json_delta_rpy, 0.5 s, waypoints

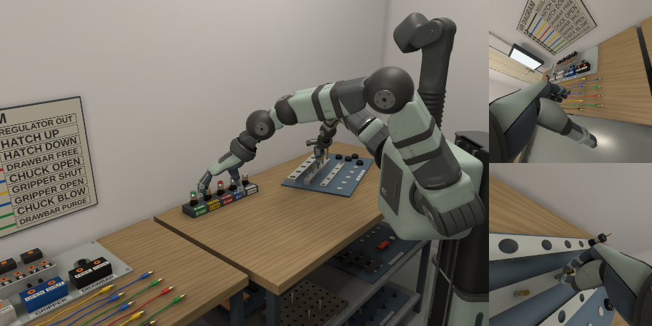R 184 -761 922, -1 1 -100, 9 -100 -1, 0, tips 13 31 104, 14 47 105, 5 37 60, -8 34 54. L 570 71 1155, 0 0 -100, -100 0 0, 81, tips 13 10 103, 18 -89 104, 3 -89 105, -11 -90 102. Base. Camera 508 998 1579, 1 -94 -35, -100 0 -3

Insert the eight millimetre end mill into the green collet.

{"right": {"position": {"x": -0.1, "y": 0.6, "z": 11.6}, "thumb": {"thumb_x": 0.1, "thumb_y": 6.7, "thumb_z": -1.6}, "index": {"index_x": 0.7, "index_y": -5.5, "index_z": -1.7}, "middle": {"middle_x": 0.0, "middle_y": 0.1, "middle_z": -4.4}, "ring": {"ring_x": 0.0, "ring_y": 1.0, "ring_z": -3.9}}, "left": {"position": {"x": 0.1, "y": 0.2, "z": 0.0}, "rotation": {"roll": 0.0, "pitch": -0.1, "yaw": 0.0}}, "base": {"forward": -0.1, "left": -0.1, "turn_left": 0.0}}
